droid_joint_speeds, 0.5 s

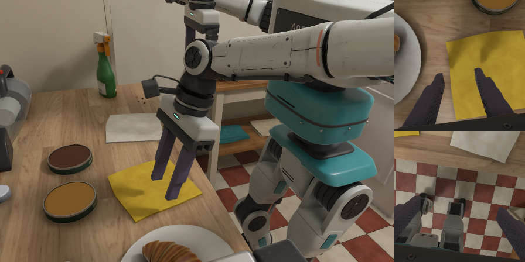R joints 103 36 -77 117 -71 104 -96, 353 -121 1087, 0 0 -100, 0 -100 0, 128. L joints 112 34 -116 104 -93 67 -98, 525 157 967, 30 2 -95, 22 -97 5, 52. Torso joints 380. Camera 634 583 1358, -32 -79 -52, -94 35 4

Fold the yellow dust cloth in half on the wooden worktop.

[0.00, 0.00, 0.00, 0.00, 0.00, 0.00, 0.00, 0.00, -0.07, -0.02, -0.02, -0.03, -0.05, -0.04, 0.01, 0.60, 0.000]
